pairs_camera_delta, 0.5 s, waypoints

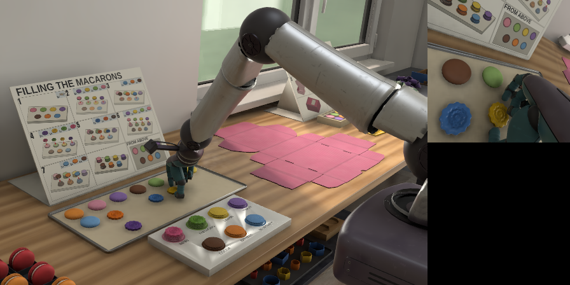R -104 133 1355, -7 93 35, -31 -35 88, 29, tips 16 16 107, 16 78 108, 7 44 74, -10 40 66, -21 39 59. Camera 599, 7 -94 -34

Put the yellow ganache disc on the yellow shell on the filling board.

position x=+0 y=+2 z=+0 rotation rx=+0.0 ry=+0.0 rz=-0.1 grip=-24 thumb thumb_x=+1 thumb_y=+8 thumb_z=-2 index index_x=+1 index_y=-7 index_z=+0 middle middle_x=+0 middle_y=+0 middle_z=-2 ring ring_x=+0 ring_y=+0 ring_z=-2 little little_x=+1 little_y=+0 little_z=-1
